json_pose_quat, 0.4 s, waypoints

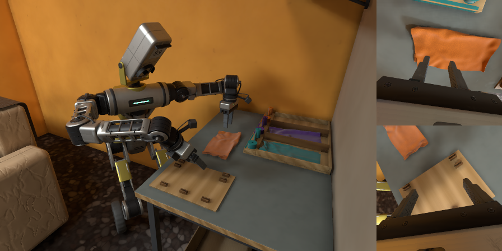R 509 64 850, -14 60 -79, 97 22 0, 100. L 294 372 832, 1 -2 -100, 51 -86 2, 42. Base. Camera 1123 -258 1321, -81 40 -44, 45 89 -1
{"right": {"position": [0.509, 0.064, 0.850], "rotation": [0.256, -0.589, -0.739, -0.203], "gripper": 0.100}, "left": {"position": [0.294, 0.372, 0.832], "rotation": [0.010, 0.964, 0.266, 0.002], "gripper": 0.042}, "base": [0.000, 0.000, 0.000]}

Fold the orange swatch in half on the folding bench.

{"left": {"position": [0.266, 0.407, 0.822], "rotation": [0.012, 0.970, 0.241, 0.000]}, "base": [0.000, 0.000, -0.001]}
